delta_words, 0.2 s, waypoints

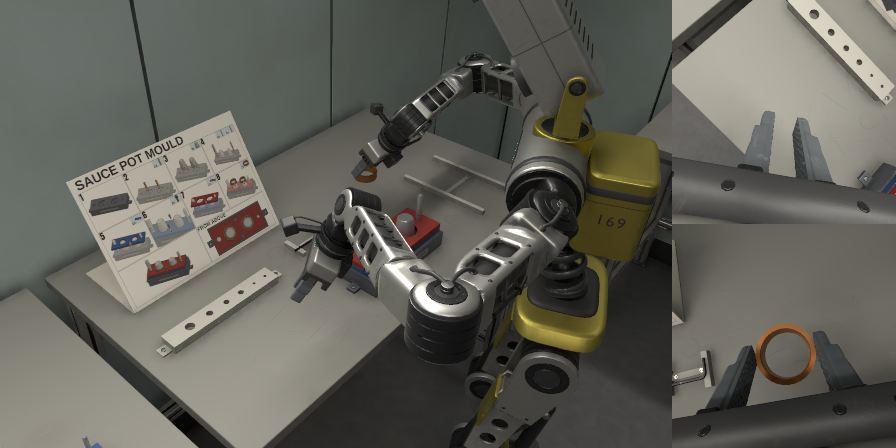R 77 812 1320, -41 82 40, 70 0 71, 57. L -60 761 825, -47 88 7, 14 0 99, 20. Base. Camera 944, 0 60 80, 100 -1 0

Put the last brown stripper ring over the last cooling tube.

R right 24 up 11 near 46 cw 1 close 10 L right 0 B500500500
